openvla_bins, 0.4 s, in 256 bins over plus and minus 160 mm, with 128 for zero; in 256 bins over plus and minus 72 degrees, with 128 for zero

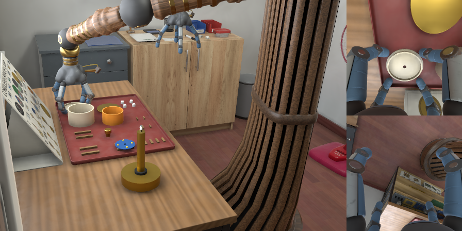R 26 -375 2051, -4 91 42, 9 42 -90, 195, tips 0 -110 179, 109 0 179, 0 109 179, -109 0 179. L -418 -45 1626, -4 91 42, 93 19 -32, 103, tips 0 61 179, 62 0 178, 0 -61 179, -62 0 178. Base. Camera 681, 4 -91 -42

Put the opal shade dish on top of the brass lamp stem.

128 128 128 128 128 128 255 128 128 128 128 128 128 128 128 128 128 128 128 128 129 128 128 128 128 93 128 121 127 121 128 127 128 136 127 135 128 127 128 128 128
